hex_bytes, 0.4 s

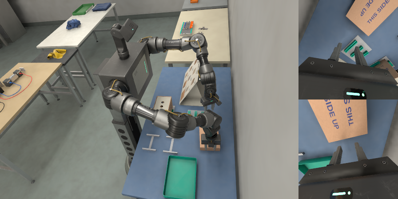R 191 1156 698, 0 100 0, 99 0 -15, 40. L 237 1085 959, 0 100 1, -96 0 -27, 40. Base. Camera 1222, -12 69 72, 99 17 0

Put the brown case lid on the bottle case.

7FB803804800800800A2D95289BA6C7F07F2C09A2C800800800
